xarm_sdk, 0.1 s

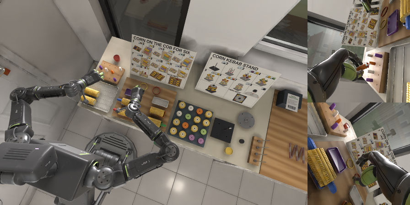R 533 -175 108, 34 -21 -92, 85 49 20, 42, tips 15 19 124, 23 77 125, 6 76 125, -9 40 66, -21 40 59. L 555 116 144, 60 18 -78, -60 74 -29, 12, tips 15 -33 124, 24 -61 125, 6 -59 125, -10 -43 56, -22 -42 51. Base. Camera 241 -380 1159, 25 9 -96, 33 -94 0
right.set_servo_cartesian([533.5, -175.4, 107.9, 167.4, 20.0, 115.7])
right.set_gripper_position(376)
right.move_thumb(14.8, 18.8, 124.3)
right.move_index(23.3, 76.8, 125.3)
right.move_middle(6.3, 75.6, 125.1)
right.move_ring(-9.5, 40.3, 65.6)
right.move_little(-20.9, 39.5, 59.0)
left.set_servo_cartesian([554.8, 116.1, 143.7, -159.3, 33.3, -129.2])
left.set_gripper_position(107)
left.move_thumb(15.0, -33.0, 123.8)
left.move_index(23.9, -60.6, 125.3)
left.move_middle(6.0, -59.5, 125.2)
left.move_ring(-9.9, -42.9, 55.9)
left.move_little(-21.8, -41.9, 51.2)
base.move(0.0, 0.0, 0.0)

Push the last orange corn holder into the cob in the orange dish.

right.set_servo_cartesian([548.2, -138.6, 109.5, 165.8, 25.8, 122.1])
right.set_gripper_position(337)
right.move_thumb(14.8, 22.8, 124.3)
right.move_index(24.0, 74.7, 125.3)
right.move_middle(6.3, 74.5, 125.1)
right.move_ring(-10.5, 40.3, 65.6)
right.move_little(-20.9, 38.5, 59.0)
left.set_servo_cartesian([538.4, 130.9, 142.5, -159.7, 25.6, -124.8])
left.set_gripper_position(0)
left.move_thumb(16.0, -43.5, 120.8)
left.move_index(22.9, -54.5, 123.7)
left.move_middle(5.7, -53.6, 122.8)
left.move_ring(-10.0, -43.1, 55.8)
left.move_little(-21.5, -41.9, 51.2)
base.move(-0.1, 0.0, 0.0)
